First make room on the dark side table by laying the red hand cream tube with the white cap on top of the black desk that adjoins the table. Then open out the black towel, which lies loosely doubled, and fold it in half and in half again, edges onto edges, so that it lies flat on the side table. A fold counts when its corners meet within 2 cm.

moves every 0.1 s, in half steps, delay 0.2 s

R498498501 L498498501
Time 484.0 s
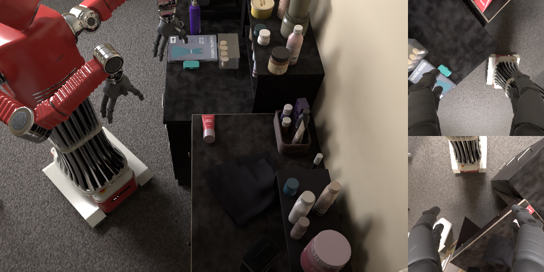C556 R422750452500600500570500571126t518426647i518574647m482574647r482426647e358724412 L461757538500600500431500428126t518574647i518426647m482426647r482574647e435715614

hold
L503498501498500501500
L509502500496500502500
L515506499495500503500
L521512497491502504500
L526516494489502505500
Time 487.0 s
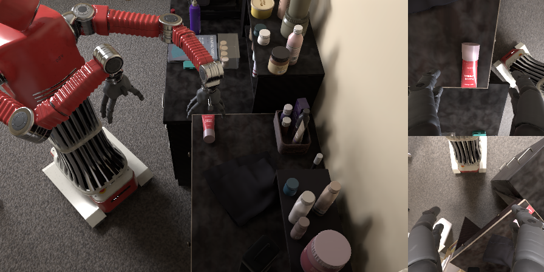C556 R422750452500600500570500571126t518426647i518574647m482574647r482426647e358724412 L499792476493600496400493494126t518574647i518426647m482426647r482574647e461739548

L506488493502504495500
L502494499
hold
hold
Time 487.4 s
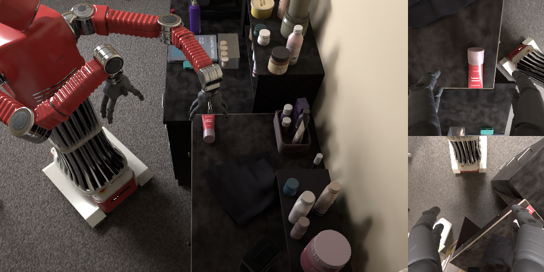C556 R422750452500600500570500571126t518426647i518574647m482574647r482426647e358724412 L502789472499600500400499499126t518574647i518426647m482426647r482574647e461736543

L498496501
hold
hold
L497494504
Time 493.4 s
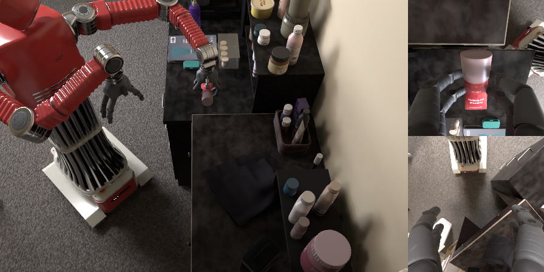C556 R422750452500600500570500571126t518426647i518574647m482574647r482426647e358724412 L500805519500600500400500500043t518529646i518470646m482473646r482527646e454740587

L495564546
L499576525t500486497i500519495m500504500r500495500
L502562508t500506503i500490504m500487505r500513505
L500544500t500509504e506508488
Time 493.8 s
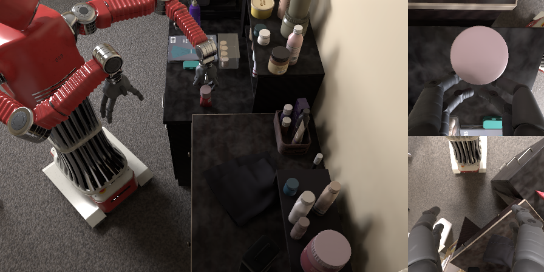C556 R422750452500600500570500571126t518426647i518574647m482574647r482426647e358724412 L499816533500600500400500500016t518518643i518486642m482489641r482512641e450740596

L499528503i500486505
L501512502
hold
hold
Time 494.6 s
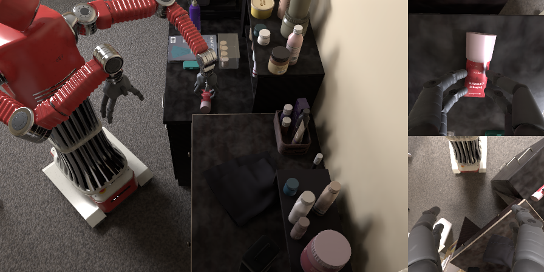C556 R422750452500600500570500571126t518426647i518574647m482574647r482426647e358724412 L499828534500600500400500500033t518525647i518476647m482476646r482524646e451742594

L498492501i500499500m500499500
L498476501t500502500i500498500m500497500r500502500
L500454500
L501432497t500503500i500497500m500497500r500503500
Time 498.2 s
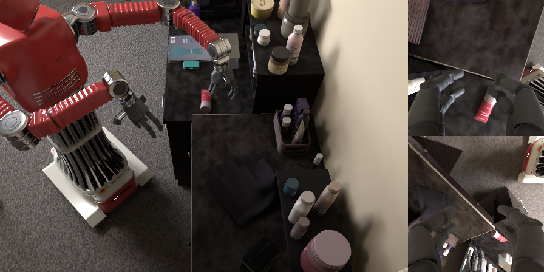C556 R446767440535594495430530564076t518455647i518547647m482547647r482453647e353723406 L519795499513595473404505472044t518530647i518470647m482470646r482530646e458739577

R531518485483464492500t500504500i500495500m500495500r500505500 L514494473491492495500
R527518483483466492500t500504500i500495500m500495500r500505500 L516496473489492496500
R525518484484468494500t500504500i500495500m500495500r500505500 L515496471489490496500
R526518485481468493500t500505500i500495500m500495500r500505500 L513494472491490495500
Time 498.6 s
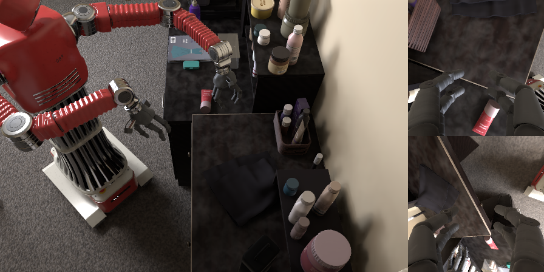C556 R453772436541591494417540539064t518462647i518542647m482542647r482458647e354726407 L523794492517593467406505466044t518530647i518470647m482470646r482530646e459740573

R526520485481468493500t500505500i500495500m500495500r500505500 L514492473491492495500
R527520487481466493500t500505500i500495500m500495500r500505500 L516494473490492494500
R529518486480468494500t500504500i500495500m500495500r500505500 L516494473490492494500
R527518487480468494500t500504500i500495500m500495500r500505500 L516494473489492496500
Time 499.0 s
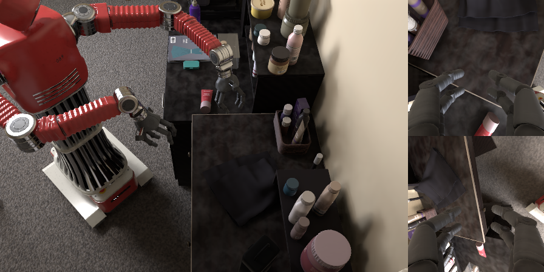C556 R459777433546588492412547512053t518467647i518536647m482536647r482464647e355728408 L527793486522590462409505459044t518530647i518470647m482470646r482530646e459741570

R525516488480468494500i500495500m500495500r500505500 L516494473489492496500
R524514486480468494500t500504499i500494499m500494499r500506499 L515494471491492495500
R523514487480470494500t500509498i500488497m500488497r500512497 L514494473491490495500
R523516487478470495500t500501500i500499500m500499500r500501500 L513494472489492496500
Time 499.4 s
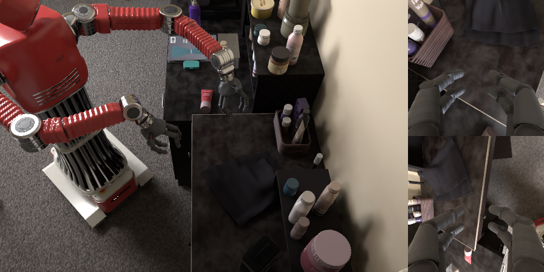C556 R466781429552585492415550482043t518472647i518531647m482531647r482469647e357731410 L531793479527586457412505453044t518530647i518470647m482470646r482530646e460742566

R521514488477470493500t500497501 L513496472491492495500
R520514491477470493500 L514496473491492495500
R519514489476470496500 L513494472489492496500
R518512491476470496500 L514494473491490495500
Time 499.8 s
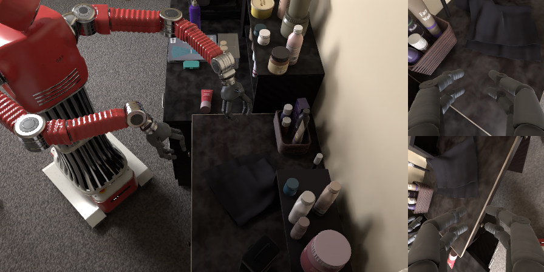C556 R471785426557581491425548454035t518475646i518526646m482526646r482474646e358733411 L534792472533582453415504447044t518530647i518470647m482470646r482530646e460743561

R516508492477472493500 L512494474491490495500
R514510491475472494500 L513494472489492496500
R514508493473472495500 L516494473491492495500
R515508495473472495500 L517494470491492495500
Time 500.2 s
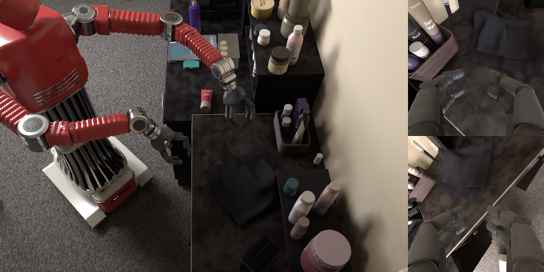C556 R476788424562577490440540431039t518472647i518528647m482528647r482472647e359735412 L538792466538578450419502441044t518530647i518470647m482470646r482530646e461745557

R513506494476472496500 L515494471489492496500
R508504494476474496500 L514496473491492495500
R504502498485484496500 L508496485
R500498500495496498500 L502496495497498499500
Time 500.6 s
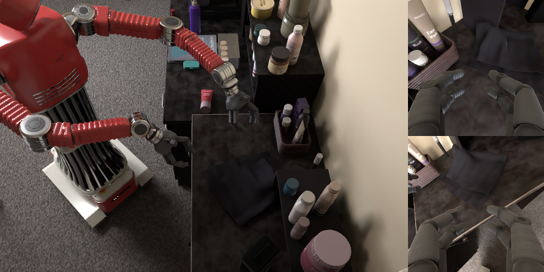C556 R479791422567573489458526413040t518472647i518528647m482528647r482472647e360737413 L542791459543573447423500436044t518530647i518470647m482470646r482530646e460746551

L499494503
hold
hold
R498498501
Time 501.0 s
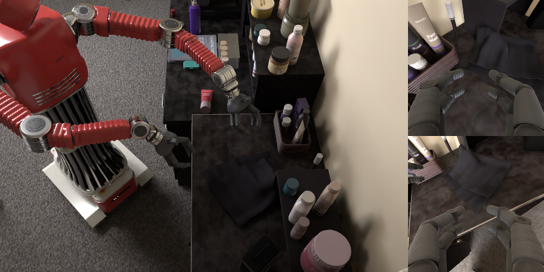C556 R480791422569571489464520409040t518472647i518528647m482528647r482472647e359737413 L543791457546571446424499435044t518530647i518470647m482470646r482530646e460746549

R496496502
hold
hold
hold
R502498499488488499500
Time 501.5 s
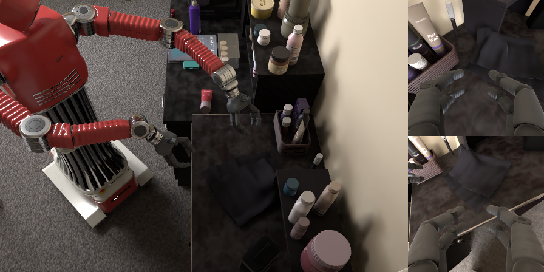C556 R480791422569571489464520409040t518472647i518528647m482528647r482472647e359737413 L543791457546571446424499435044t518530647i518470647m482470646r482530646e460746549

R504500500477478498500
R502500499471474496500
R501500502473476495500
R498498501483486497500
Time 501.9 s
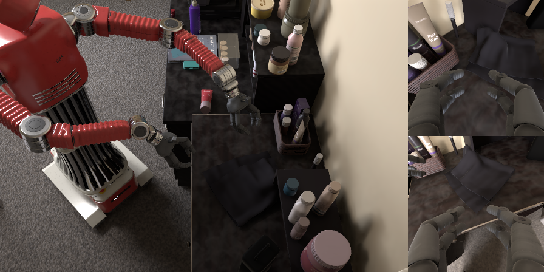C556 R481792421571569488474510404040t518472647i518528647m482528647r482472647e359737413 L543791457546571446424499435044t518530647i518470647m482470646r482530646e460746549

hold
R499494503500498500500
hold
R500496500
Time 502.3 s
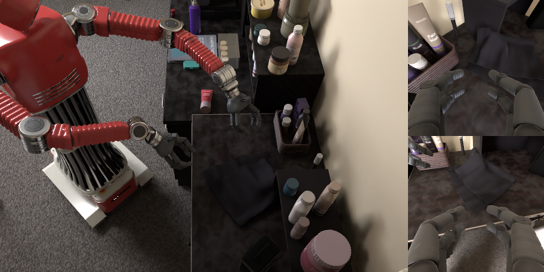C556 R481792422573567488484500401040t518472647i518528647m482528647r482472647e358736412 L543791457546571446424499435044t518530647i518470647m482470646r482530646e460746549

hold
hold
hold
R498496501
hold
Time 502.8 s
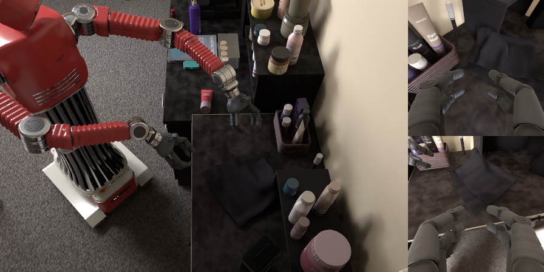C556 R481792421573567488484500401040t518472647i518528647m482528647r482472647e358736412 L543791457546571446424499435044t518530647i518470647m482470646r482530646e460746549

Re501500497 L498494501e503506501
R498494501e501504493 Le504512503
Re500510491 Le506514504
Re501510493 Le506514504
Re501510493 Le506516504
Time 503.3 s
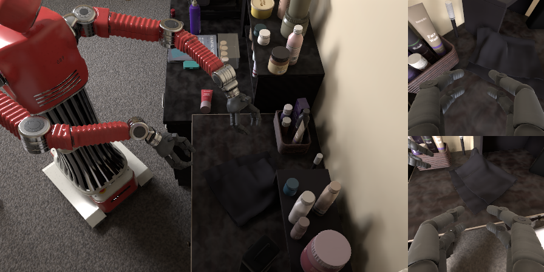C556 R481792421573567488484500401040t518472647i518528647m482528647r482472647e359737411 L543791457546571446424499435044t518530647i518470647m482470646r482530646e461748549

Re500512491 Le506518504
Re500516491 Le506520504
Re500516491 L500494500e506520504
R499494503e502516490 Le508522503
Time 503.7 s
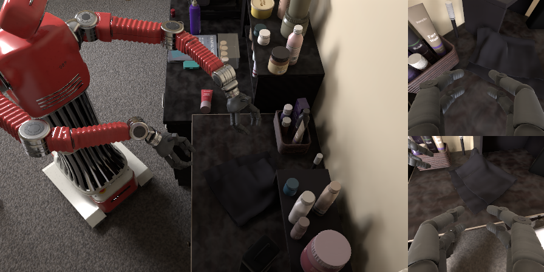C556 R481791421573567488484500401040t518472647i518528647m482528647r482472647e358739409 L543791457546571446424499435044t518530647i518470647m482470646r482530646e462751550

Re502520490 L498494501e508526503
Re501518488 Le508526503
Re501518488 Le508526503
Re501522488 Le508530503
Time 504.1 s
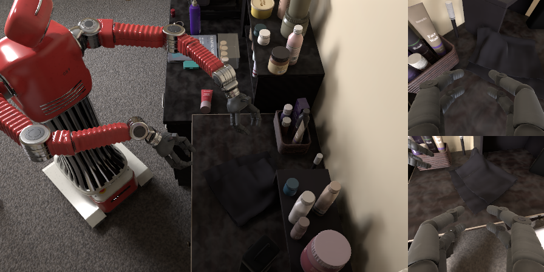C556 R481791422573567488484500401040t518472647i518528647m482528647r482472647e359743407 L543791457546571446424499435044t518530647i518470647m482470646r482530646e464756551

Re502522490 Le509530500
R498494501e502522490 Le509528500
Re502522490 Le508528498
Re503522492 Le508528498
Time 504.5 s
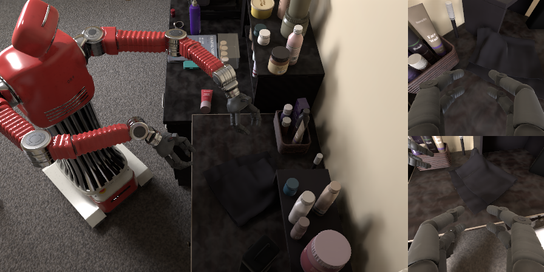C556 R481791421573567488484500401040t518472647i518528647m482528647r482472647e359747405 L543791457546571446424499435044t518530647i518470647m482470646r482530646e465762552

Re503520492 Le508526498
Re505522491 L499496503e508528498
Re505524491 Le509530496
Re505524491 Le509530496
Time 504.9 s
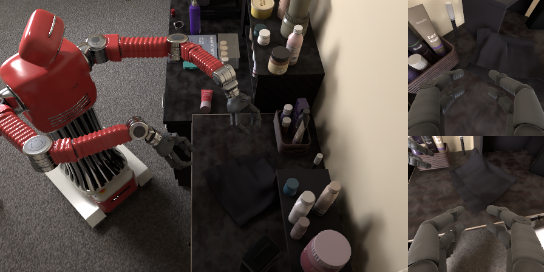C556 R481791421573567488484500401040t518472647i518528647m482528647r482472647e359752402 L543790457546571446424499435044t518530647i518470647m482470646r482530646e467768551

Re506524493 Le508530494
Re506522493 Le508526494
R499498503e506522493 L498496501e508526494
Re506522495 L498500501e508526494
